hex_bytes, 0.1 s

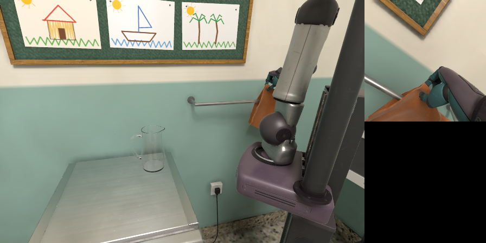R 475 199 1056, -15 87 46, -21 -49 85, 0, tips 16 36 123, 17 54 125, 6 45 62, -10 43 56, -22 42 51. Camera 576, 0 36 93, 100 -1 0

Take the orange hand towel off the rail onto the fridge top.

7B684F7578888677FFFFF800800800800800800800800800800800800800800800
